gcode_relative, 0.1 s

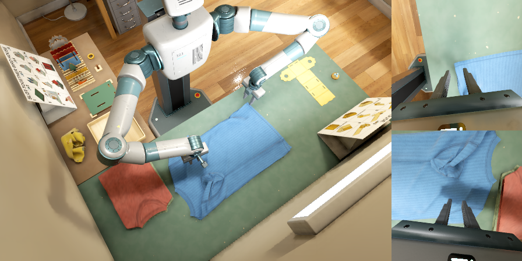R 513 -227 120, 1 0 -100, -16 -99 0, 31. L 375 243 75, 0 0 -100, 100 8 0, 41. Base. Camera 794 -418 1452, -29 20 -94, 55 83 1

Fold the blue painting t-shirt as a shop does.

T1 G91 G1 X-5.5 Y-0.9 Z-2.1 A0.0 B0.0 C3.8 S34.5
